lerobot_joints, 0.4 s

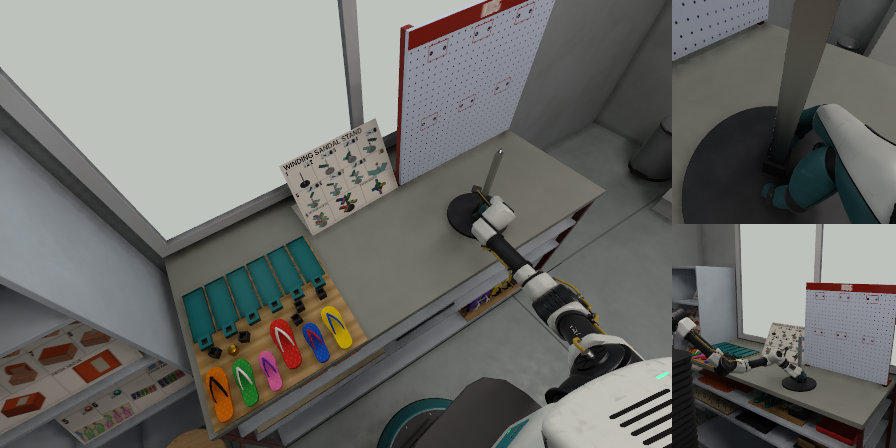R joints 20 39 64 1 -56 96, 503 -651 33, 46 -1 -89, 0 -100 1, 54, tips 15 12 124, 23 81 125, 7 82 125, -10 41 62, -22 40 56. Torso joints 330. Base. Camera 175 156 1025, 53 -30 -79, -63 -77 -12
{"j1.pos": 20.1, "j2.pos": 39.4, "j3.pos": 64.2, "j4.pos": 1.1, "j5.pos": -56.1, "j6.pos": 95.5, "grip.pos": 57, "thumb_x.pos": 14.6, "thumb_y.pos": 12.1, "thumb_z.pos": 124.1, "index_x.pos": 23.2, "index_y.pos": 81.1, "index_z.pos": 125.0, "middle_x.pos": 6.7, "middle_y.pos": 81.7, "middle_z.pos": 125.3, "ring_x.pos": -10.0, "ring_y.pos": 40.8, "ring_z.pos": 62.0, "little_x.pos": -22.0, "little_y.pos": 39.6, "little_z.pos": 56.3, "t1.pos": 330.2, "forward.pos": 0.0, "left.pos": 0.0, "turn_left.pos": 0.0}

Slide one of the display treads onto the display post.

{"j1.pos": 12.6, "j2.pos": 45.1, "j3.pos": 77.0, "j4.pos": 6.3, "j5.pos": -66.6, "j6.pos": 97.5, "grip.pos": 57, "thumb_x.pos": 14.7, "thumb_y.pos": 11.3, "thumb_z.pos": 124.1, "index_x.pos": 23.2, "index_y.pos": 81.5, "index_z.pos": 125.3, "middle_x.pos": 6.6, "middle_y.pos": 82.5, "middle_z.pos": 125.2, "ring_x.pos": -10.0, "ring_y.pos": 40.8, "ring_z.pos": 64.8, "little_x.pos": -21.8, "little_y.pos": 39.7, "little_z.pos": 59.1, "t1.pos": 330.3, "forward.pos": 0.0, "left.pos": 0.0, "turn_left.pos": 0.0}
